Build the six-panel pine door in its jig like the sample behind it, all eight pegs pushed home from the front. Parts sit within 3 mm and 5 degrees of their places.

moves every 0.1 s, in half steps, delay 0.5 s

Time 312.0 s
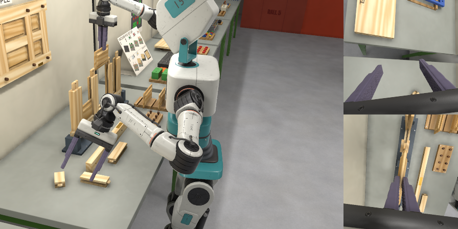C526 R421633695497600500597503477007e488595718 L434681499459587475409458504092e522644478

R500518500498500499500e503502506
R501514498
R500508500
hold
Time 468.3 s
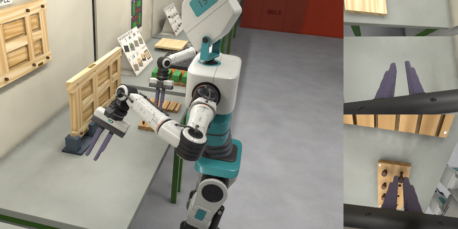C526 R496717706493597476597500475013e564640760 L441681525455587482411458519023e526640489

hold
R474484511504488514500
R448468525510476528500
R442468532515470535500
R444478533519468537500
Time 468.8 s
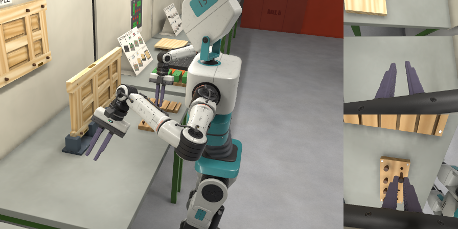C526 R496712706494597475597500475013e565639760 L441681525455587482411458519023e526640489

R446486532520466538500
R450492530523466537500
R454498530526468537500
R458500532529470536500
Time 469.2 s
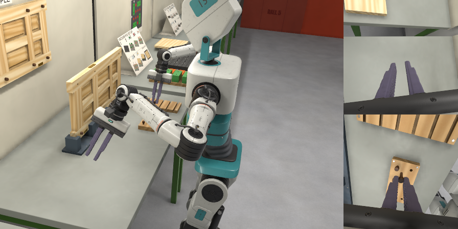C526 R489707709483596479598514487013e565638760 L440681525455587482411458519023e526640489

R460502533531472535500
R461506531532472533500
R462508529535472532500
R463508530538474531500
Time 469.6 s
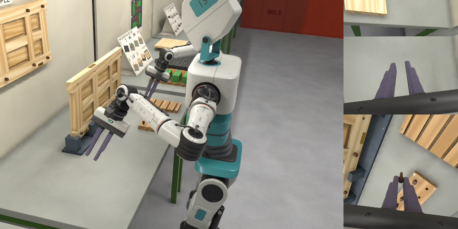C526 R476705717458590488588543520013e571639760 L441681525455587482411458519023e526640489

R465508531539478530500
R465510531541480529500
R467512532542480527500
R468512530545480526500
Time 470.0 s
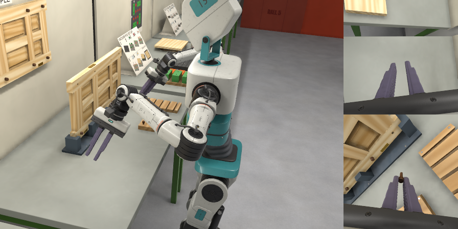C526 R468706723440580497570554547013e574640760 L441681525455587482411458519023e526640489

R469514529546484525500
R469514529548486525500e468514501
R469514529549488524500
R470512527549490524500
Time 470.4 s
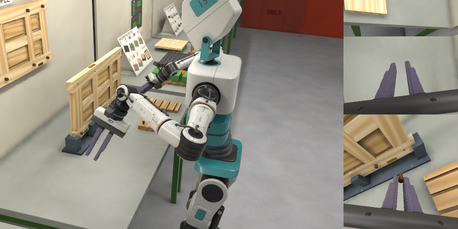C526 R461708730424564507548549573013e575642760 L441681525455587482411458519023e526640489

R477514522544492519500
R482512517537494515500
R488506510522498510500
hold
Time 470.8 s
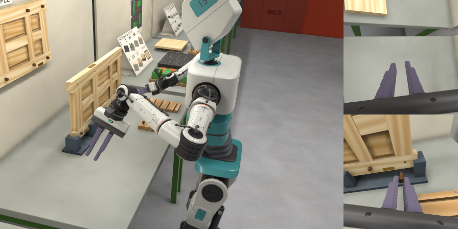C526 R454712736412545516530526592013e571645760 L441681525455587482411458519023e526640489

hold
hold
R486498504
R476498507
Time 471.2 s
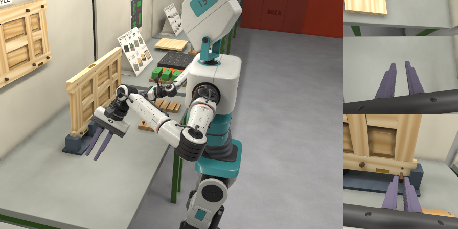C526 R449715740406526522523501597013e562651759 L440681525455587482411458519023e526640489

R476500507
R481500506
R484500505
R485500503
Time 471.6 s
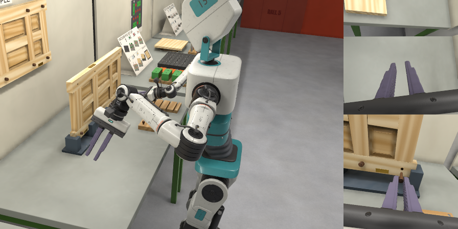C526 R449715741406526522523500597013e562651759 L441681525455587482411458519023e526640489

R482500504
R479500505
R479500505
R481500506
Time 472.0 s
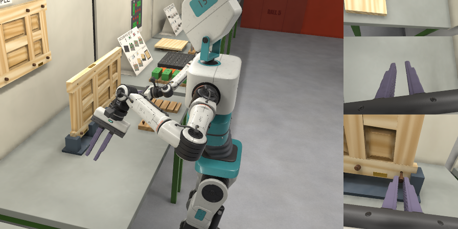C526 R443714742406526522523500597013e558652758 L441681525455587482411458519023e526640489

R486500504
R489500503
hold
hold
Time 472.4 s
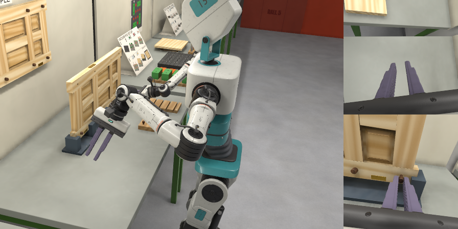C526 R439714743406526522523500597013e555653758 L441681525455587482411458519023e526640489

hold
R495500502500500500510
hold
hold
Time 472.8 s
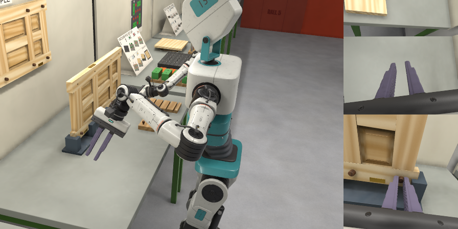C526 R437714744406526522523500597013e554653757 L441681525455587482411458519023e526640489

hold
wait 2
R511490501 L506498519500502496500
R537472490 L519492553498508490500
R548448478499500497500 L531490582499512486500
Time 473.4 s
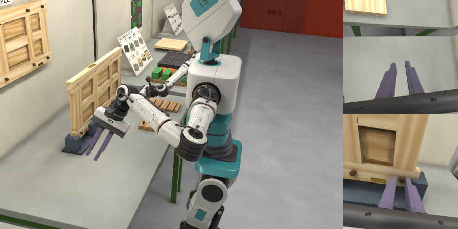C526 R437714743406526522523500597022e554653757 L441681525455587482411458519023e526640489

R531422471498500495500 L535496596500516484500
R512406465499500493500 L534504602500516484500e430470528
R501404460498500490500 L530508605501516485500e426464537
R493406458498500490500 L528510604501516485500
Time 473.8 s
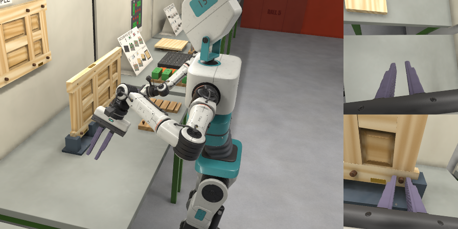C526 R440712742406526523523500597023e558652758 L442680530457589483410461521023e522639490

R490406456498500492500 L528514604502516483500
R484410453496500491500 L527516605502518483500
R481412451497500489500 L526516605504518484500
R479414450498498487500e446450491 L526518605504516484500e434476569
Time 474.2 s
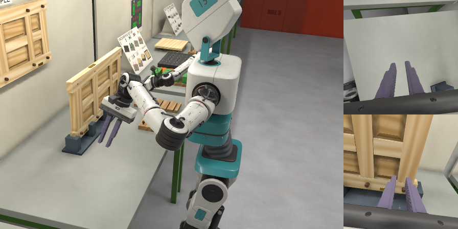C526 R445695736407530523524500597023e564646760 L449680549465593486410470531023e511635494

R476414447498498487500 L526520605503516486500e436480572
R472416446497500489500 L526520605505518487507e442488578
R468420445495502488500 L524522604506518485500e448496581
R467422444496500486477 L522524603505516487509e452500581
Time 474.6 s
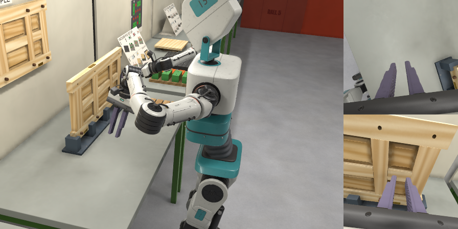C526 R442675726410538522524500597023e561640760 L455683573475596491411481542023e494628505

R464424440498500487500 L523524605507516488500e457506584
R462428439498500487500 L524526604507518488500e464512585
R460430435496500486500 L522526603508518486500e470516581
R455438431495500484500 L522528603509518487500e476520583
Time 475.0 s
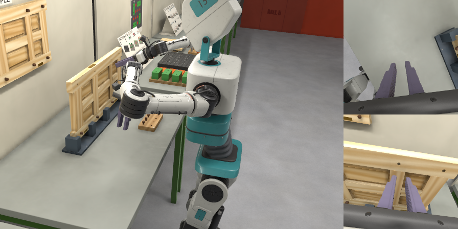C526 R437656714414546521523500597023e548629757 L461687596485599495416490553023e479624522

R452450424495500484500 L520528602508516489500e482524585
R448478423495500484500 L520530602508516489500e487526584
R450514423495500484500 L520532602508518489500e492530582
R461542441496500486500 L520534602510518490500e498532580
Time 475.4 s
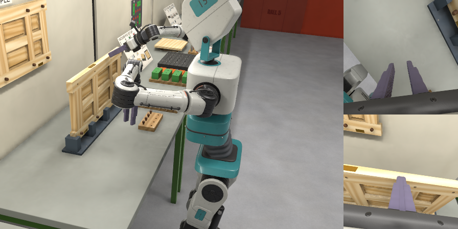C526 R428637699420557519524500597000e529613743 L466694621497600500423497564032e467625546

R477556467499500493500 L520536602510516490500
R490550490 L520540599510516490500
R496534498 L519544596510518490500
R500518500 L516546588512516490500
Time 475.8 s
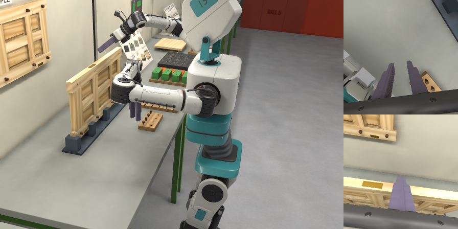C526 R418631684428567518524500597000e517606729 L471699641505600504431501572032e465629561

R500510500498498499500 L514546576511514492500
L508536552508510493500e516524538
L501518523e507508513
hold
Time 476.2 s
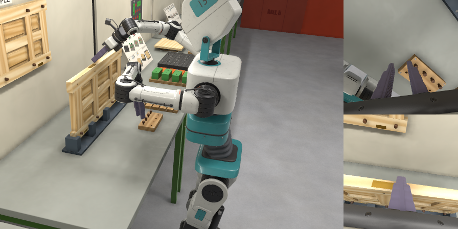C526 R414642678431571517524500597000e509608721 L476708663516598509441502581032e465637580

hold
hold
hold
hold
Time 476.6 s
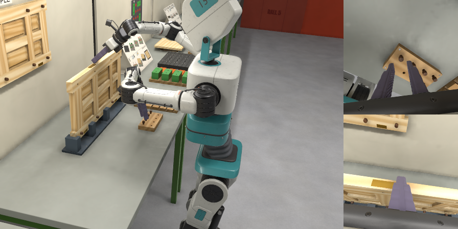C526 R414642678431570516523501597000e509609722 L479716677523596513449501586032e469646594

L497502501
hold
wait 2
L498512499
L498526499
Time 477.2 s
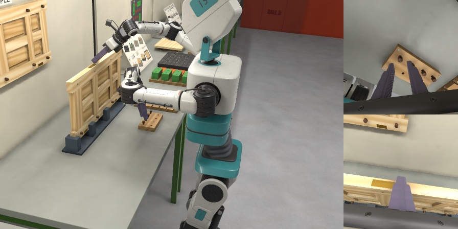C526 R414642678431570516523500597000e509609722 L479716677523596513449500586032e469646594

L500532500
L500528500
L500516500
L499506502
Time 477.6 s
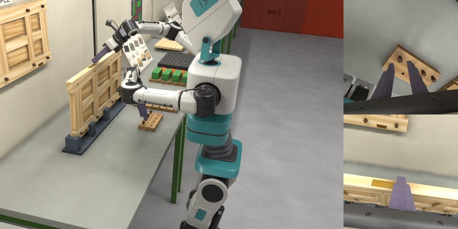C526 R414642678431570516523500597000e509609722 L479717677523596513449500586032e470646594

hold
L498500499500500500468
L498500499
hold
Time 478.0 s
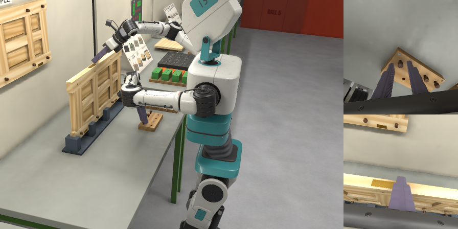C526 R414642678431570516523500597000e509609722 L479723677523596513449500586032e470649594

hold
hold
hold
L500498500
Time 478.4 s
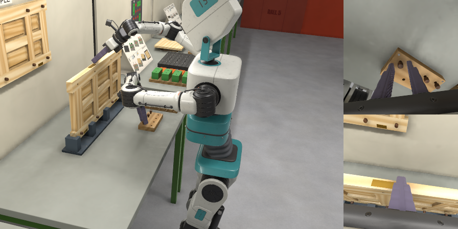C526 R414642678431570516523500597000e509609722 L479723677523596513449500586032e470650594

L500480500
L497460501
L497452501
L500452500
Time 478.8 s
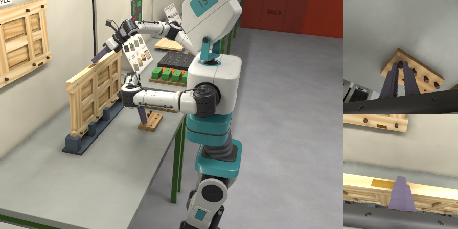C526 R414642678431570516523500597000e509609722 L479723677523596513449500586013e470650594

L500470500
hold
L500500500500500500500
hold
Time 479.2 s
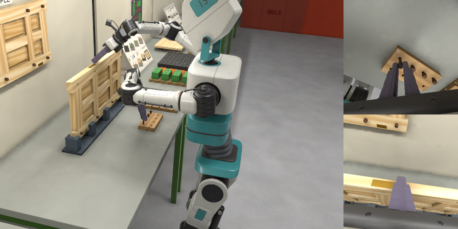C526 R414642678431570516523500597000e509609722 L478717677522597513449500586013e470648594

hold
L482470483503506515500e489464474
L464440465508512532500
L454426450510516541500
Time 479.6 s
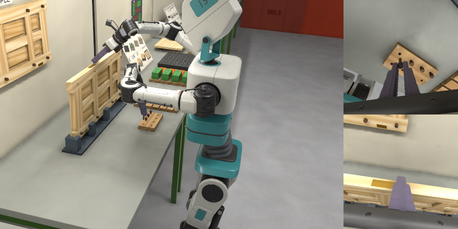C526 R414642678431570516523500597000e509609722 L479712677523596513449500586013e469644594

L449428443508520545500
L447430438504520548500
L445434434503520549500
L443438433500518550500e506442430
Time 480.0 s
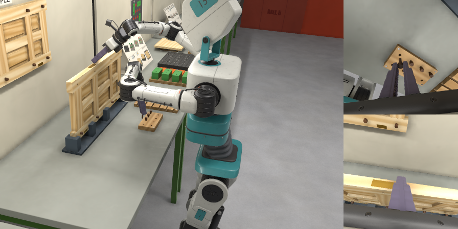C526 R414642678430570516523501597000e509609722 L476707675514598515452494588013e468641592

L443442433499518549500e512444431
L440442434496518550500e514456432
L440442434493516551500e516466436
L438444433492514553500e520470438
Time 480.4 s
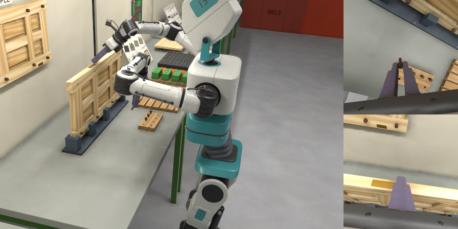C526 R414642678430570516523500597000e509609722 L465691662482596521471474592013e465627576

L437444432491512552500
L435444436489510551500
L432446436488508552500
L427446438485506553500
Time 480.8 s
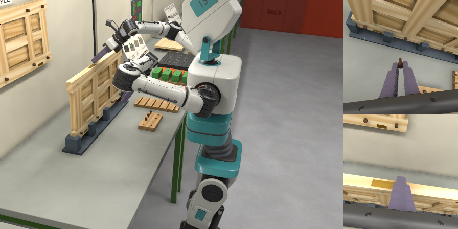C526 R414642678430570516523500597000e509609722 L453678647450583525496469595013e468616559

L422446442484504551500
L423452457485502544500
L431462468489502537500
L458478482493500521500
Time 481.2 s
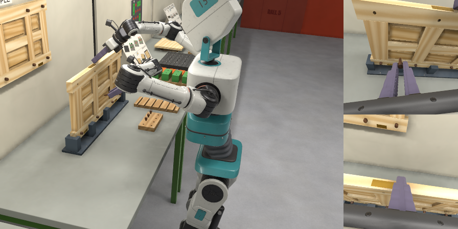C526 R414642678430570516523500597000e509609722 L439665632424559526516479596013e472611545

L485494494498500508500
hold
hold
L484502505
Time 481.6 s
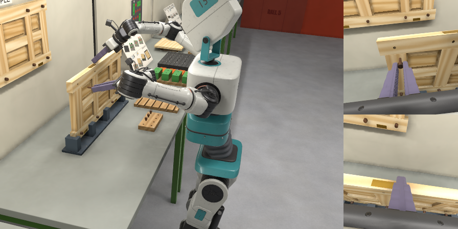C526 R414642678431570516523500597000e509609722 L423654621408531523524497597013e476612534

L470502509e497496510
L473502508
L481502506
L480502503
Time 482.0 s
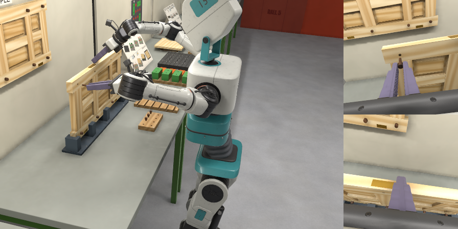C526 R414642678431570516523500597000e509609722 L419652619406525523524500597013e476613532

L478502507
L476502507
L474502506
L479502505
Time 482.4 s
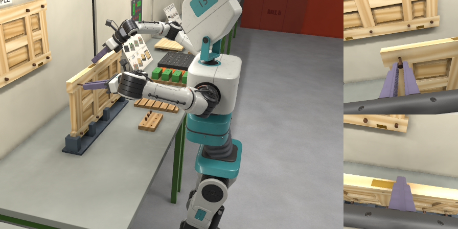C526 R414642678431570516523500597000e509609722 L414652621406526523524500597013e476613534

L485502503
L490502502
L495502502
hold
